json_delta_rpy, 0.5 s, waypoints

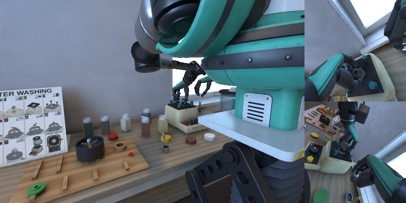R 539 -271 150, 12 24 -96, 42 87 26, 10, tips 15 35 124, 21 59 125, 4 60 125, -12 60 122, -27 62 109. L 522 -114 126, 0 1 -100, -97 -24 0, 40, tips 15 -19 125, 24 -74 126, 6 -74 125, -10 -40 66, -22 -39 59. Base. Camera -214 372 343, 90 -36 -24, -38 -92 -3

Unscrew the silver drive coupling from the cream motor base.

{"right": {"thumb": {"thumb_x": -0.1, "thumb_y": 0.0, "thumb_z": 0.0}, "index": {"index_x": 0.0, "index_y": 0.1, "index_z": -0.2}, "middle": {"middle_x": 0.0, "middle_y": -0.1, "middle_z": -0.3}, "ring": {"ring_x": 0.0, "ring_y": -0.1, "ring_z": 0.0}, "little": {"little_x": -0.1, "little_y": -0.1, "little_z": 0.0}}, "left": {"position": {"x": -0.8, "y": 0.4, "z": -0.5}, "rotation": {"roll": -0.6, "pitch": 0.6, "yaw": -34.3}, "thumb": {"thumb_x": -0.1, "thumb_y": -0.1, "thumb_z": 0.0}, "index": {"index_x": 0.0, "index_y": 0.1, "index_z": 0.0}, "middle": {"middle_x": 0.0, "middle_y": 0.7, "middle_z": 0.0}, "ring": {"ring_x": 0.0, "ring_y": 0.1, "ring_z": 0.2}, "little": {"little_x": 0.1, "little_y": 0.0, "little_z": 0.1}}}
